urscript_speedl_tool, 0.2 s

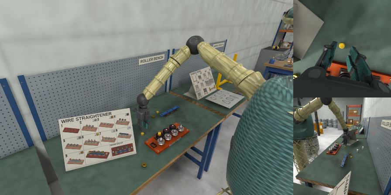R -14 736 931, 1 100 0, 75 -1 67, 40. Base. Camera 808, 1 46 89, 100 -2 0

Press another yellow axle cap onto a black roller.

speedl(in_tool([0.009, -0.004, 0.050, 0.00, 0.00, 0.00]), a=5)
rq_move(165)
set_base([0.000, 0.000, 0.00])
